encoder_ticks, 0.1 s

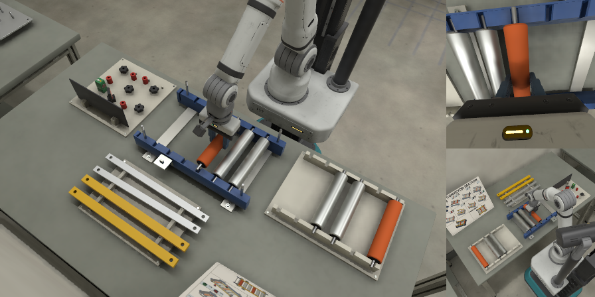R joints 7 11 128 0 41 -8, 442 -44 896, 0 0 -100, 2 -100 0, 37. Torso joints 416. Base. Camera 910 269 1722, -46 -29 -84, -56 83 2
2122,2168,3507,2049,2514,1958,37,416,0,0,2048

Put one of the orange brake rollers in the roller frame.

2122,2175,3510,2049,2504,1958,27,416,0,0,2048
